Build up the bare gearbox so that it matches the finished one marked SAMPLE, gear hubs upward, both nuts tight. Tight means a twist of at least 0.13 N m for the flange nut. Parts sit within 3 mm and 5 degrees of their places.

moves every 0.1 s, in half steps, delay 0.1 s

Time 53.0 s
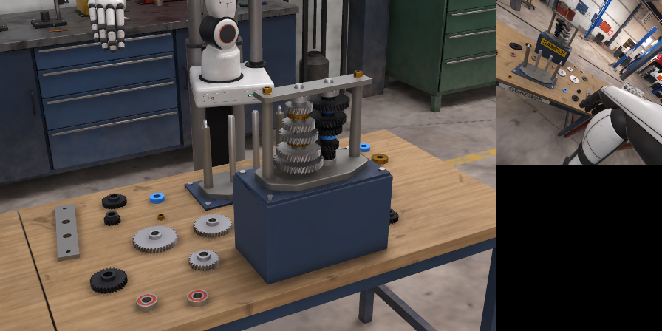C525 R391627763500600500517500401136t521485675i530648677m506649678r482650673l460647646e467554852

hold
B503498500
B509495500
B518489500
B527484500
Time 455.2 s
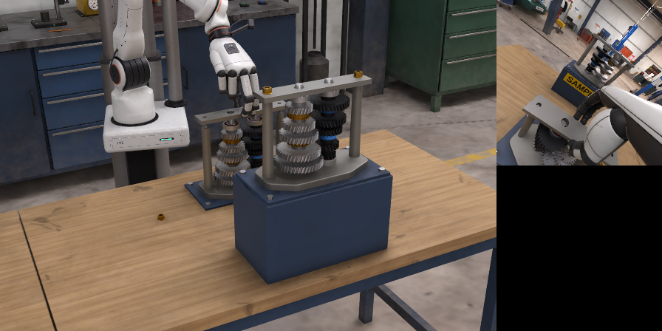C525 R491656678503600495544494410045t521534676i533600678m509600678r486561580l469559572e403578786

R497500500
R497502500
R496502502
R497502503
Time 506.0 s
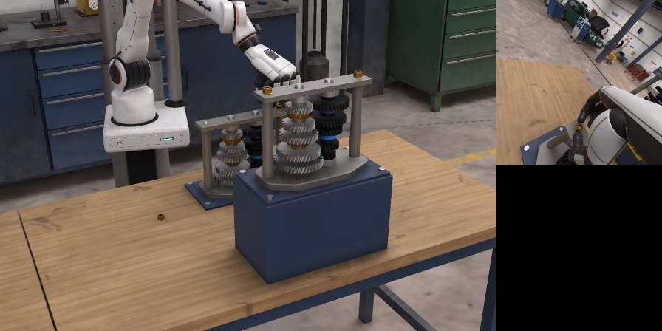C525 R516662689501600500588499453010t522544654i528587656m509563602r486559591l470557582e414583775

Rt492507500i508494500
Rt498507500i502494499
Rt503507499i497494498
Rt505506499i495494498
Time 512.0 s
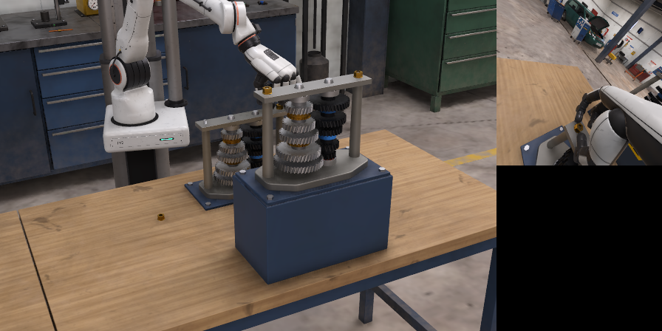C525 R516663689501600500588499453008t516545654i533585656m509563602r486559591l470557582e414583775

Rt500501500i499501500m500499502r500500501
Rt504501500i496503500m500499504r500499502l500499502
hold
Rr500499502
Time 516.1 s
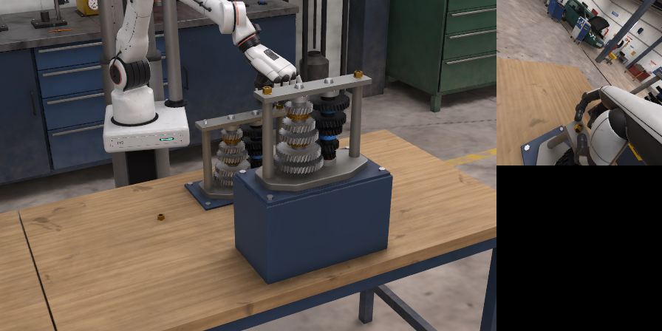C525 R516663689501600500588499453006t511547654i538585656m509563604r486558592l470556583e414583775

Rt502507500i498494499l500500501
Rt505507499i495493498m500500502l500500501
Rt505504499r500500501
Rt504502499i497497499
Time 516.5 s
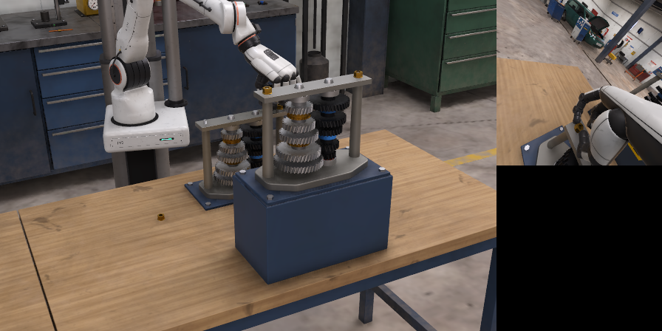C525 R516663689501600500588499453000t511554654i538578656m509563606r486558594l470556585e414583775

Rt505501499i497498499l500500501
Rt506500499i496499498r500500501
Rt507500499i495500498
Rt508500498i494499498m500500501
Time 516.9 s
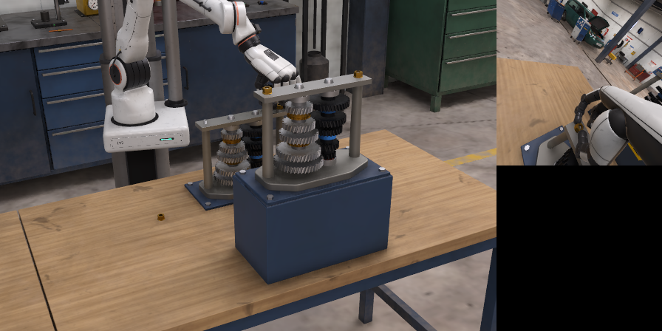C525 R516663689501600500588499453000t515552654i535580656m509563607r486558595l470556586e414583775

Rt508501498i494499498
Rt507502498i495498498
R497496500t506503498
Rt503498500i498502500
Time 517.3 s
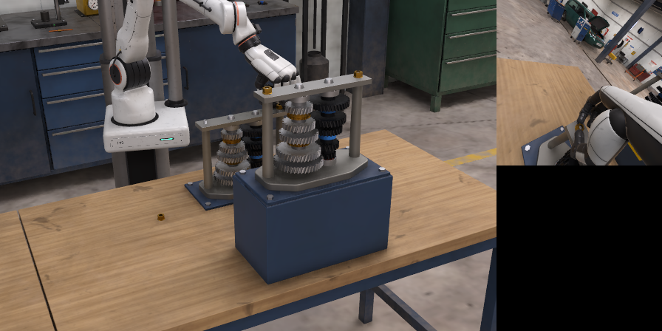C525 R516663689501600500588499453003t523549654i527583656m509563608r486558595l470556586e414583775

Rt501495500i499504500
Rt500494500i500506500
Rt496496500i503504500
Rt491500500i508500500
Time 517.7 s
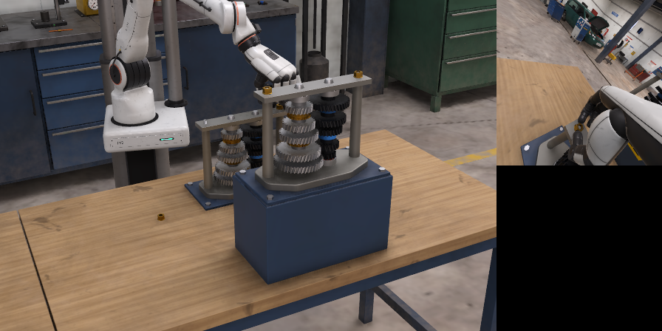C525 R516662689501600500588499453010t524544654i526588656m509563608r486558595l470556586e414583775

Rt487504500i512496500
Rt487507500i511494500
Rt493507500i506494500r500500501
Rt500507500i500494499
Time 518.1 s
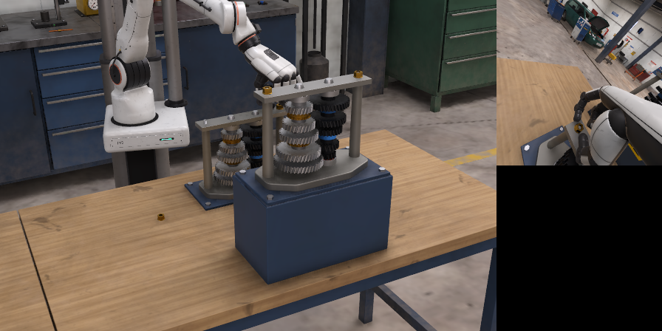C525 R516663689501600500588499453003t509548654i540584656m509563608r486558595l470556586e414583775

Rt505507499i496493498
Rt506506499i496494498
Rt505503499i497497499
Rt505502499i497498499
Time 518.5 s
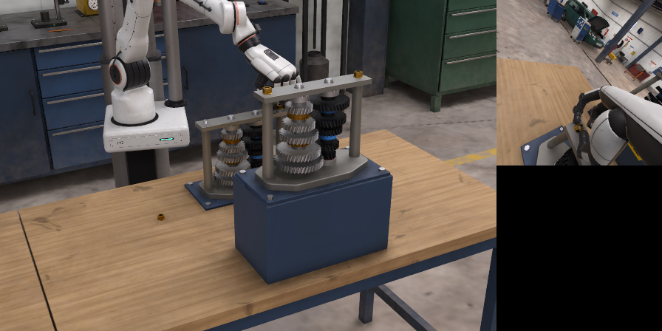C525 R516662689501600500588499453000t511554654i538578656m509563608r486558596l470556586e414583775

Rt506501499i496498499
Rt507501499i495499499
Rt508501498i494499498
Rt508502498i494498498
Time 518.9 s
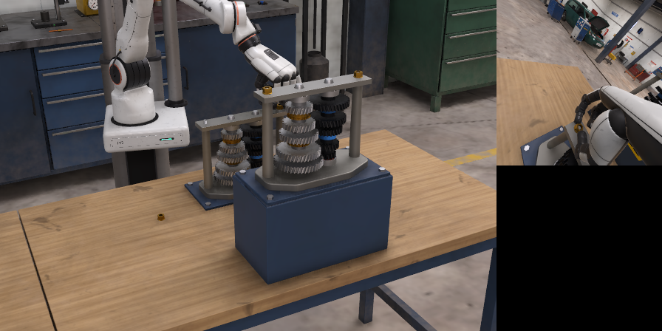C525 R516662689501600500588499453000t515551655i533581657m509563608r486558596l470556586e414583775

Rt508502498i495498498
Rt507503498i496497498
hold
Rt502497500i499503500
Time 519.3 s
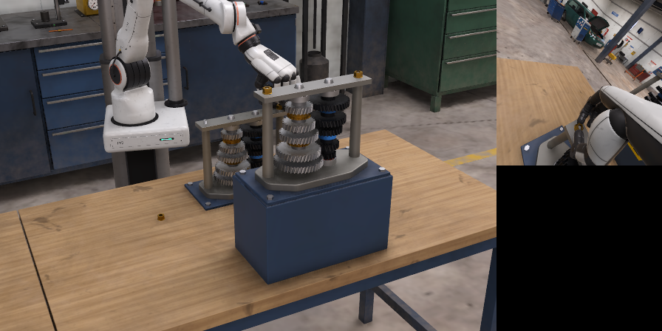C525 R516663689501600500588499453003t523549654i526584657m509563608r486558596l470556586e414583775

Rt501494500i500505500
Rt499494500i501505500
Rt493498500i506502500
Rt488503500i511498500
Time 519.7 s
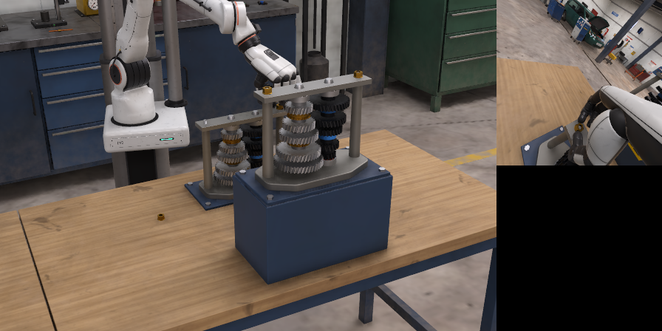C525 R516663689501600500588499453011t523543654i527588656m509563608r486558596l470556586e414583775

Rt486506500i512494500
Rt491507500i508493500
Rt498506500i502494499
Rt503507499i497494498
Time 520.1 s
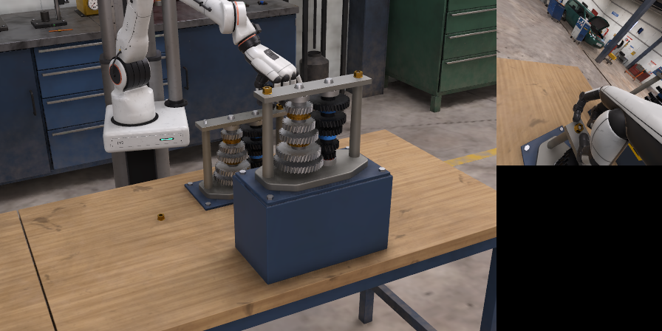C525 R516663689501600500588499453001t508550654i540582657m509563608r486558596l470556586e414583775

Rt505507499i495494498
Rt505504499
Rt505502499i497497499
Rt506502499i497498499
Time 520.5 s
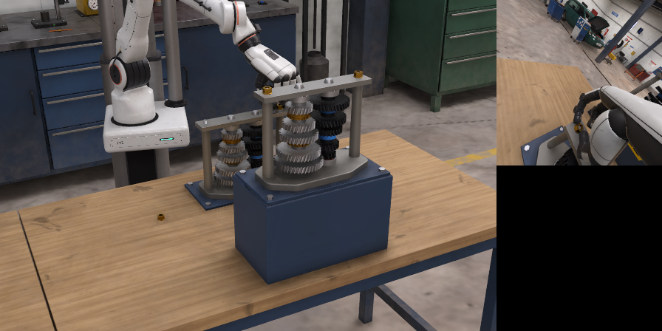C525 R516662689501600500588499453000t511553654i537579656m509563608r486558596l470556586e414583775

Rt507501498i496498498
Rt508501498i495499498
Rt508501498i494498498
Rt508502498i494498498
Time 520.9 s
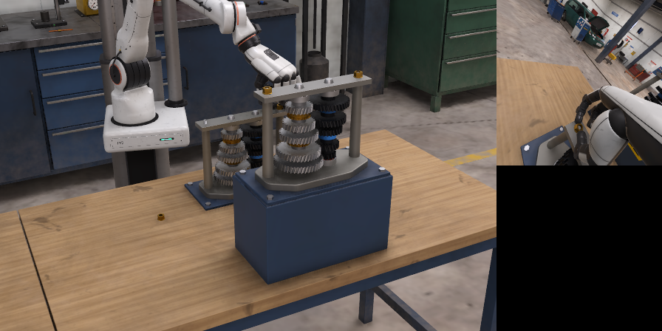C525 R516663689501600500588499453001t517550654i533582657m509563608r486558596l470556586e414583775

Rt507503498i495497498
Rt506504498
Rt502498500i498502499
Rt501495501i499505500
